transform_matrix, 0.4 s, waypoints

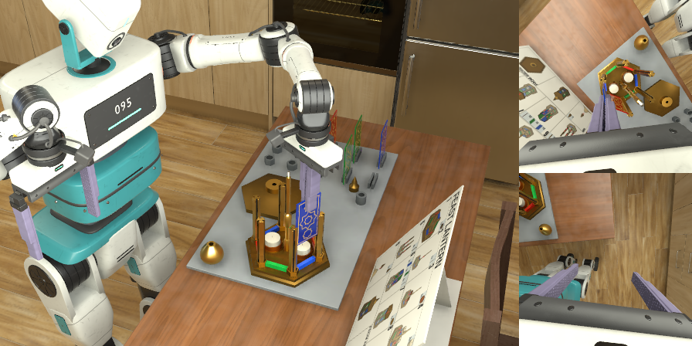R 274 -291 1167, 0 0 -100, 0 -100 0, 128. L 551 106 1087, 0 0 -100, -96 29 1, 2. Base. Camera 1096 -835 1997, -46 65 -61, 82 57 -1
right matrix: 1.000 0.000 0.000 0.274 0.000 -1.000 0.000 -0.291 0.000 0.000 -1.000 1.167; gripper: 0.128
left matrix: -0.295 -0.956 -0.005 0.551 -0.956 0.295 0.002 0.106 0.000 0.005 -1.000 1.087; gripper: 0.002
base: 0.000 0.000 0.000

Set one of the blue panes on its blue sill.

left matrix: -0.295 -0.956 -0.005 0.551 -0.956 0.295 0.003 0.106 -0.001 0.005 -1.000 1.077; gripper: 0.003
